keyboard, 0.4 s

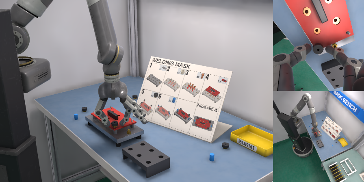R -105 591 1213, 1 100 1, 100 -1 9, 35, tips 0 -30 176, 30 118 162, 0 28 178, -30 117 164. Base. Camera 685, -1 36 93, 100 3 0

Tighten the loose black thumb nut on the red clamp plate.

> d13 r9 w13 index 0 1 -1 ring 0 2 -2
